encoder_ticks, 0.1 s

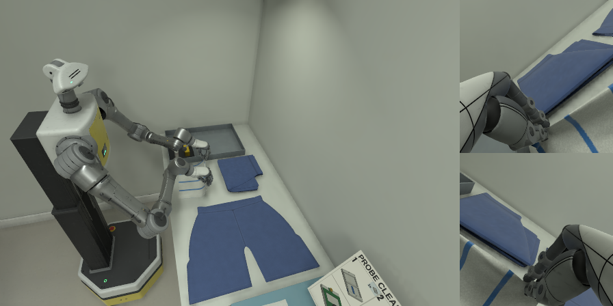R joints 36 28 -69 106 -10 -81 84, 613 -45 105, 28 0 -96, 96 -2 28, 0, tips 17 39 134, 25 50 134, 5 50 135, -11 52 132. L joints 19 27 -37 107 2 -68 45, 640 174 94, 18 -2 -98, -98 9 -18, 0, tips 17 -42 135, 26 -53 135, 5 -52 135, -11 -52 131. Torso joints 827. Base. Camera 439 -1007 1159, 23 73 -65, 97 -24 6
2462,2369,1261,3256,1939,1131,3000,0,17,39,134,25,50,134,5,50,135,-11,52,132,2261,2353,1632,3265,2065,1279,2555,0,17,-42,135,26,-53,135,5,-52,135,-11,-52,131,827,0,0,2048

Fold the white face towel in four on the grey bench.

2438,2368,1244,3281,1861,1103,3019,0,20,69,121,20,36,128,5,42,130,-11,52,132,2217,2355,1635,3313,1995,1302,2572,0,21,-74,120,21,-37,128,6,-44,131,-11,-52,131,827,0,0,2048
